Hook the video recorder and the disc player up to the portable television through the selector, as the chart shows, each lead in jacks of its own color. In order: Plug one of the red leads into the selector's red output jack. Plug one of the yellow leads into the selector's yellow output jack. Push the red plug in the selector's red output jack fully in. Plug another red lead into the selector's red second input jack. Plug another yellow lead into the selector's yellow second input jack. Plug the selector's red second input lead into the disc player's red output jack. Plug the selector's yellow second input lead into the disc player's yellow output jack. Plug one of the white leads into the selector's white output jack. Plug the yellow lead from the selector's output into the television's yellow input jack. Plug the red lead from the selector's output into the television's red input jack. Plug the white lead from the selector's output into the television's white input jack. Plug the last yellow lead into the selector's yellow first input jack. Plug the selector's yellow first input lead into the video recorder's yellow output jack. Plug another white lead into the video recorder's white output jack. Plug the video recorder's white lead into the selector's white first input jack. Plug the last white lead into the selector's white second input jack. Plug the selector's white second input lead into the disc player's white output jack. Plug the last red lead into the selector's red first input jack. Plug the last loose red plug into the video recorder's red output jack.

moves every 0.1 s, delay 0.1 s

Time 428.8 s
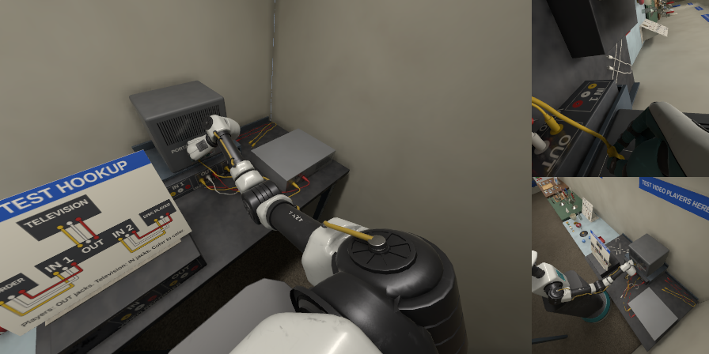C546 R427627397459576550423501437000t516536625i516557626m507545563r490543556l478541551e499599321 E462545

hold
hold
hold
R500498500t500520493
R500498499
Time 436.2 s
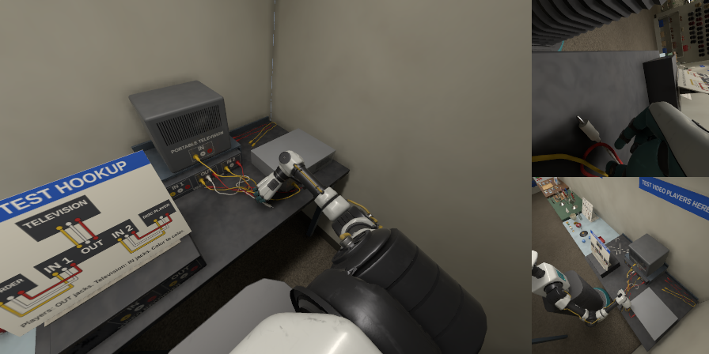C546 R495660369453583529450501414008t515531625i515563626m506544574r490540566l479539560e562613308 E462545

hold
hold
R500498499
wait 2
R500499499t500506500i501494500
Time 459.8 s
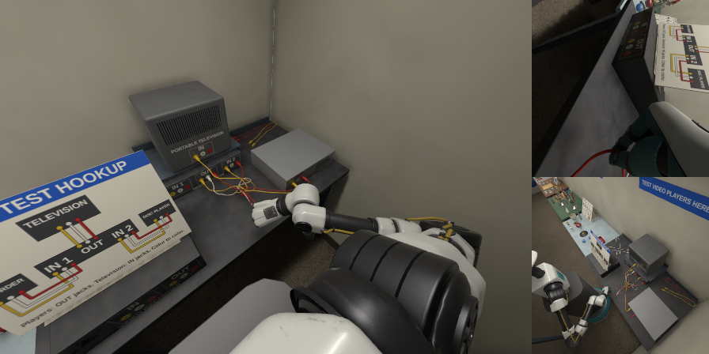C546 R495646336476583549411501455000t515543625i517552626m507545563r490543556l478542551e598595289 E462545

R495494503499496499500
R495494502499496499500
R496494502499496499500
R495494502499496499500
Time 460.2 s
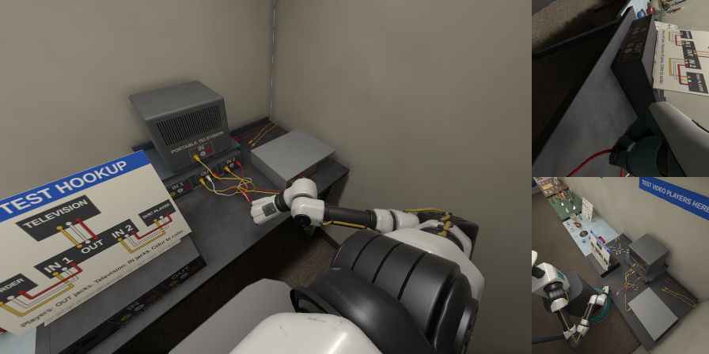C546 R494644337474585547413501450000t515543625i517552626m507545563r490543556l478542551e597592293 E462545

R495494502498496499500
R495494502498496499500
R496494501499496499500
R496494501499496499500
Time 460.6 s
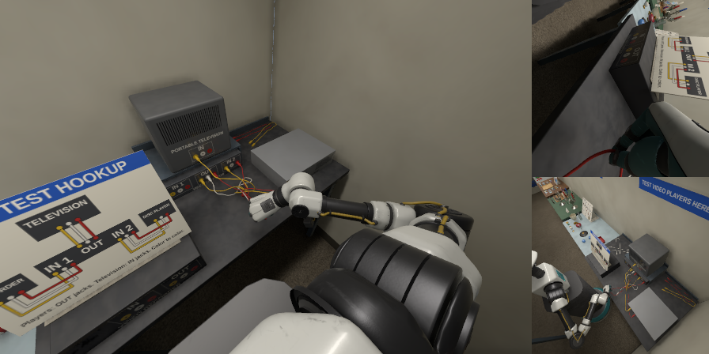C546 R492642338473586543416501445000t515543625i517552626m507545563r490543556l478542551e596591297 E462545

R496494502499496499500
R496494502498497499500
R496494502498497499500
R496493502499496499500
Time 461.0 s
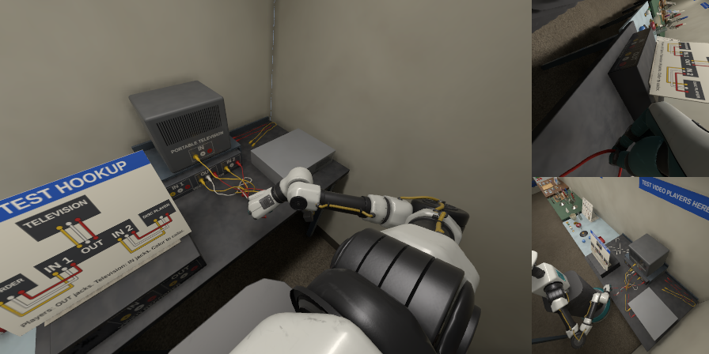C546 R492640338472587540419501441000t515543625i517552626m507545563r490543556l478542551e595590300 E462545

R496494502499496499500
R496494502499497499500
R496494502499498499500
R496494502499497499500
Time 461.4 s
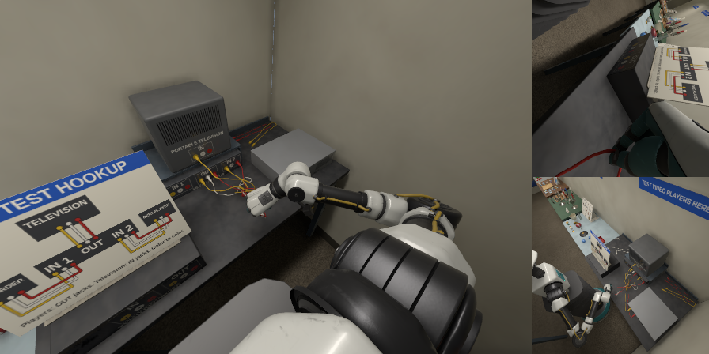C546 R491638339471588538422501438000t515543625i517552626m507545563r490543556l478542551e593591302 E462545

R496494502499497499500
R496493503499498499500
R497493503499498499500
R497493502499498499500
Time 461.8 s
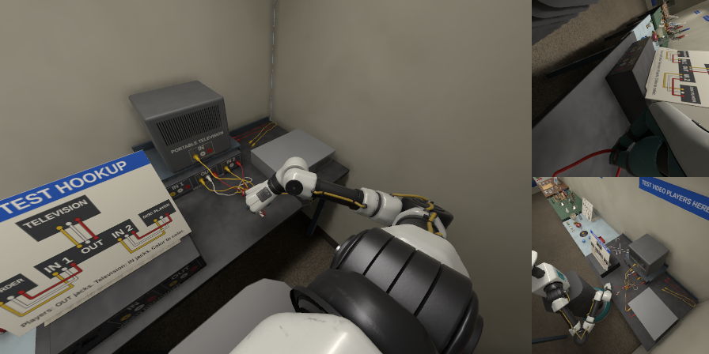C546 R490636340471589536424501435000t515543625i517552626m507545563r490543556l478542551e590593303 E462545

R497493502499498499500
R498494502499498499500
R498494503
R498494503499499499500
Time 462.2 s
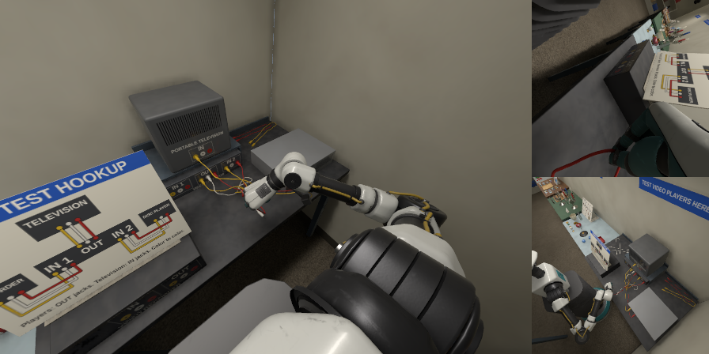C546 R489634341471590533426501433000t515543625i517552626m507545563r490543556l478542551e589594305 E462545

R498493503499499499500
R497493503499498499500
R498494503
R497494503499499500500
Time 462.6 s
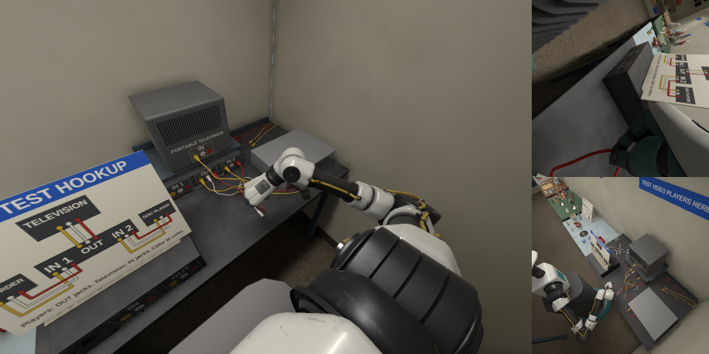C546 R489632343471590532427501431000t515543625i517552626m507545563r490543556l478542551e587595306 E462545

R498494503499499499500
R498493503
R498493503500499499500
R498493503
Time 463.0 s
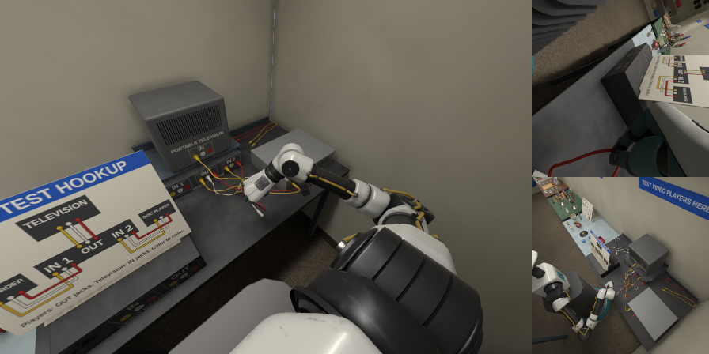C546 R489630344472591530428501431000t515543625i517552626m507545563r490543556l478542551e585596308 E462545

R498494503499499499500
R498494504
R498494504499499499500
R498494503
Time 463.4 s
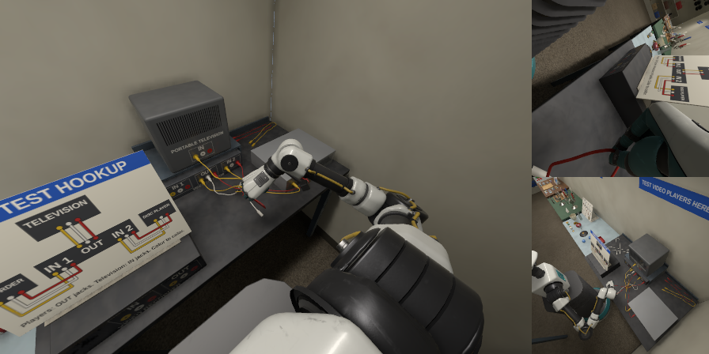C546 R488628346472591529429501430000t515543625i517552626m507545563r490543556l478542551e582597309 E462545

R498494503
R498494503499499499500
R498494503
R498494503
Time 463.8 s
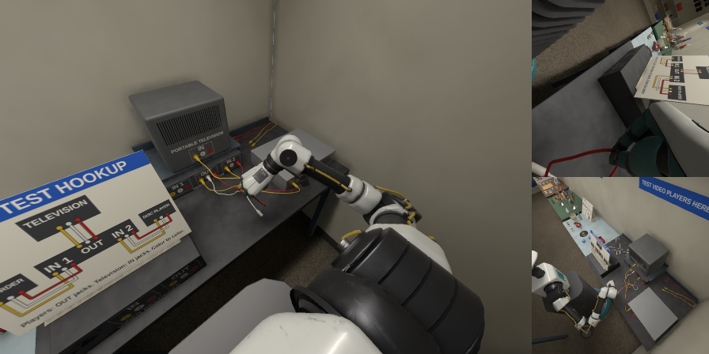C546 R488626348473592528430501429000t515543625i517552626m507545563r490543556l478542551e580599310 E462545

R499494503500499500500
R499494503
R499494504500499499500
R498494504
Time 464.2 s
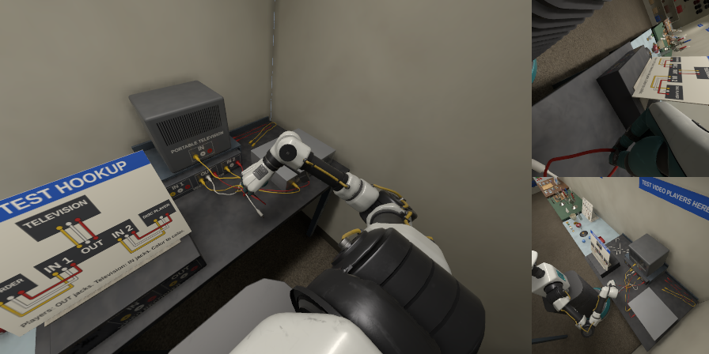C546 R488625349472592527431501428000t515543625i517552626m507545563r490543556l478542551e578599311 E462545

R498494504
R498494504
R498494504499499500500
R498494503
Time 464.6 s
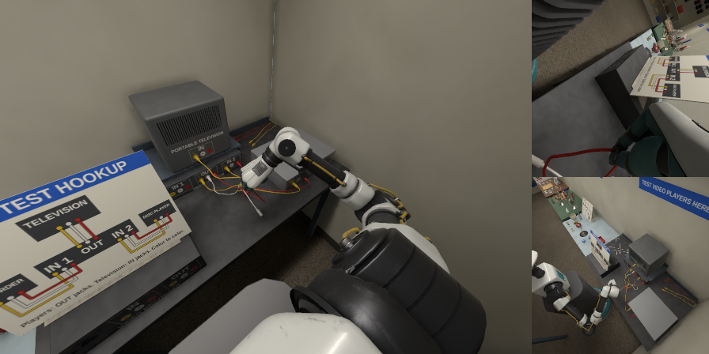C546 R487623351473593526431501428000t515543625i517552626m507545563r490543556l478542551e575600313 E462545

R498494504
R498495504500500499500
R498494504
R499494503
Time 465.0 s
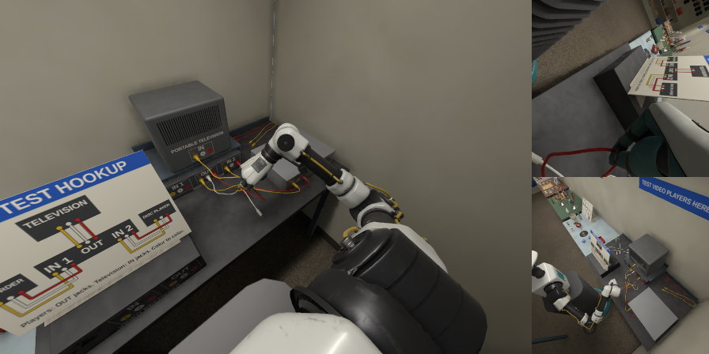C546 R487621353473593526432500427000t515543625i517552626m507545563r490543556l478542551e573601314 E462545

R499494503
R499495504
R498495504500499500500
R498495504
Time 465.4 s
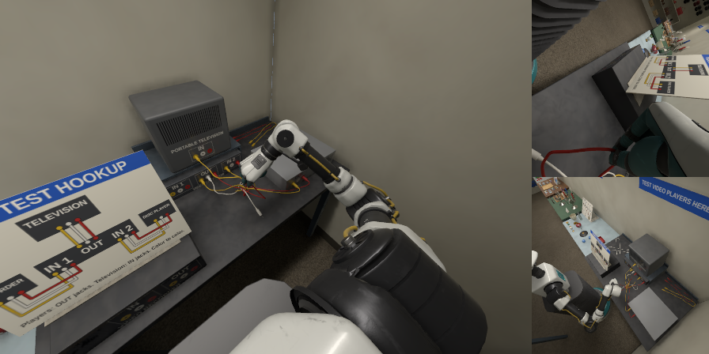C546 R487620355473593526432500427000t515543625i517552626m507545563r490543556l478542551e571601315 E462545

R498494504
R499495504
R499495504
R499494504
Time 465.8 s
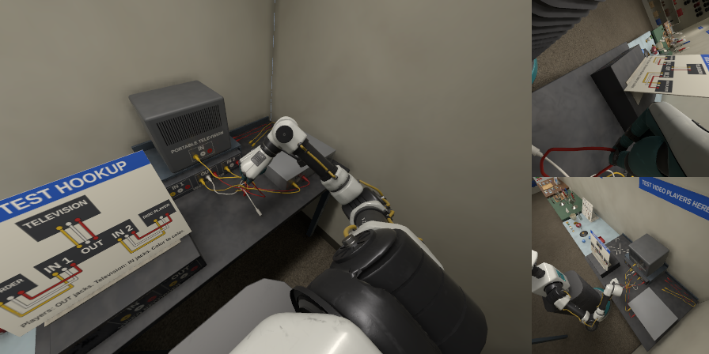C546 R487618357473593525432500427000t515543625i517552626m507545563r490543556l478542551e569602316 E462545

R498494504
R498494504
R498494504
R499494504
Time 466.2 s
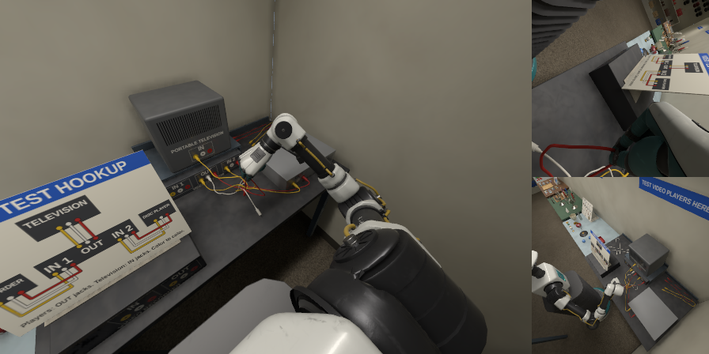C546 R486617359473593525432500427000t515543625i517552626m507545563r490543556l478542551e566602318 E462545

R499495504
R499495504
R499495504
R499495504
